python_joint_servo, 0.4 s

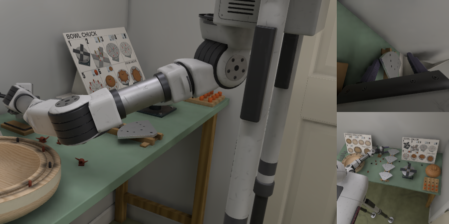R joints -56 71 95 83 53 24 -30, 919 -45 52, 60 -72 -34, 23 -26 94, 75. Torso joints 666. Base. Camera -28 839 468, 40 -86 -32, -89 -45 8
arm.servo_j([-0.975, 1.237, 1.663, 1.450, 0.922, 0.422, -0.520])
arm.gripper.move(0.075)
torso.move(0.666)
base.move(0.000, 0.000, 0.000)

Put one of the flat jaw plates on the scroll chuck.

arm.servo_j([-0.927, 1.236, 1.655, 1.411, 0.920, 0.410, -0.522])
